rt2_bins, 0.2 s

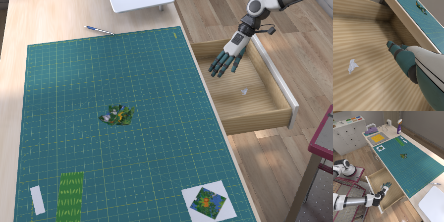R 135 -641 836, 0 -4 -100, 97 -24 1, 29, tips 56 104 74, 27 143 97, 5 153 102, -18 145 98. Camera 1279 -161 1832, -58 -40 -71, -56 83 -2

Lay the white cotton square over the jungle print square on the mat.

0 125 128 129 130 128 107 177 128 128 128 128 128 128 128 128 128 128 128 128
